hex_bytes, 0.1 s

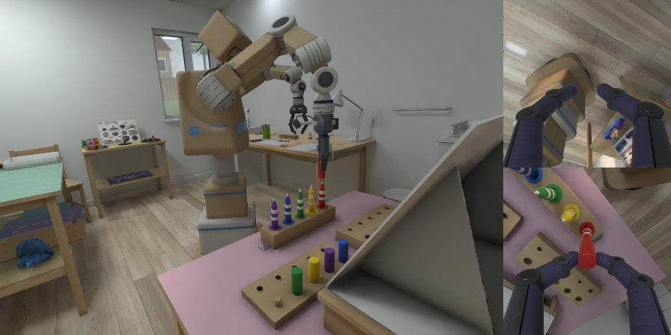R 198 188 709, 0 100 0, 15 0 99, 14, tips 0 -16 146, 0 15 147. L 250 167 1377, 0 100 0, 91 0 -41, 23, tips 0 20 146, 0 -20 147. Base. Camera 364, -2 25 97, 100 6 0

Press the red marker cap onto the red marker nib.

7FE80481A800800800FFF800800800800800800800800800800800800D0D800800800800800800800800800
